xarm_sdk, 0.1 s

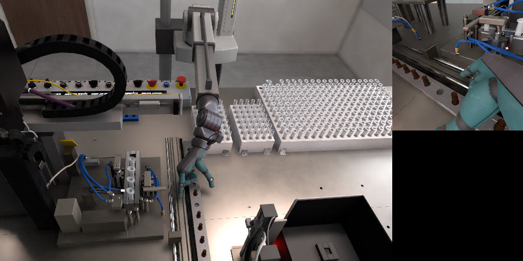R 1018 -132 33, 64 24 -73, 30 -95 -4, 63, tips 15 -9 122, 15 103 119, 7 36 86, -8 31 78, -18 32 69. Camera 1540 -258 822, -70 14 -70, 12 99 8
arm.set_servo_cartesian([1018.1, -131.9, 33.5, -176.6, -42.8, 15.4])
arm.set_gripper_position(577)
arm.move_thumb(15.2, -8.7, 122.2)
arm.move_index(15.4, 103.1, 118.6)
arm.move_middle(6.6, 35.8, 85.8)
arm.move_ring(-8.5, 31.3, 78.0)
arm.move_little(-17.9, 31.9, 69.5)

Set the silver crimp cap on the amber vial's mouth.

arm.set_servo_cartesian([1013.5, -133.2, 42.6, -176.6, -42.8, 15.4])
arm.set_gripper_position(520)
arm.move_thumb(15.2, -4.6, 122.3)
arm.move_index(15.4, 95.9, 121.2)
arm.move_middle(6.6, 36.1, 86.3)
arm.move_ring(-8.4, 31.3, 77.8)
arm.move_little(-17.7, 32.2, 70.1)
